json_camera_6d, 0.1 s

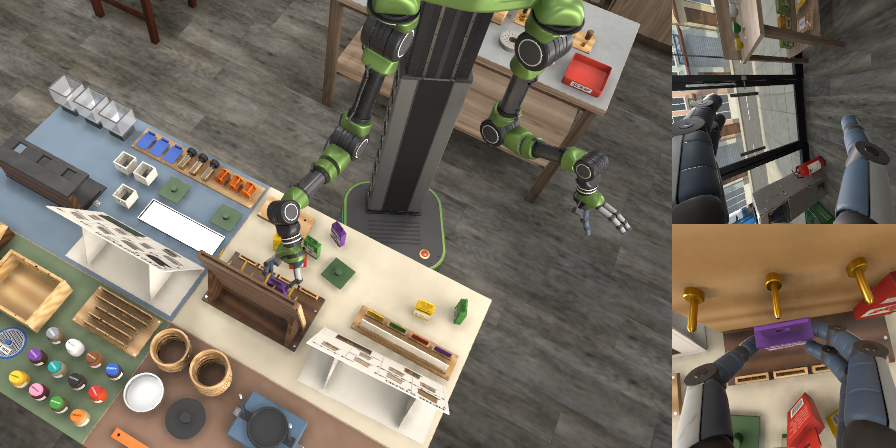R -176 179 1801, -36 79 49, -84 -51 20, 50, tips 0 -34 145, 12 35 147, -12 31 146. L 852 19 1837, 51 85 14, -38 8 92, 126, tips 0 75 145, 12 -74 147, -12 -74 147. Base. Camera 2602, 8 -49 -87
{"right": {"position": [-0.176, 0.179, 1.801], "rotation": [-0.407, 0.337, -0.849, -0.839, -0.506, 0.201], "gripper": 0.050, "thumb": [0.000, -0.034, 0.145], "index": [0.012, 0.035, 0.147], "middle": [-0.012, 0.031, 0.146]}, "left": {"position": [0.852, 0.019, 1.837], "rotation": [-0.771, 0.525, -0.360, -0.379, 0.076, 0.922], "gripper": 0.126, "thumb": [0.000, 0.075, 0.145], "index": [0.012, -0.074, 0.147], "middle": [-0.012, -0.074, 0.147]}, "base": [0.000, 0.000, 0.000]}

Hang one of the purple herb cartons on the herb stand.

{"right": {"position": [-0.174, 0.181, 1.799], "rotation": [-0.410, 0.342, -0.846, -0.833, -0.517, 0.195], "gripper": 0.035, "thumb": [0.000, -0.023, 0.143], "index": [0.012, 0.023, 0.145], "middle": [-0.012, 0.025, 0.145]}, "left": {"position": [0.852, 0.019, 1.837], "rotation": [-0.771, 0.525, -0.360, -0.379, 0.076, 0.922], "gripper": 0.126, "thumb": [0.000, 0.075, 0.145], "index": [0.012, -0.074, 0.147], "middle": [-0.012, -0.074, 0.147]}, "base": [0.000, 0.000, 0.000]}
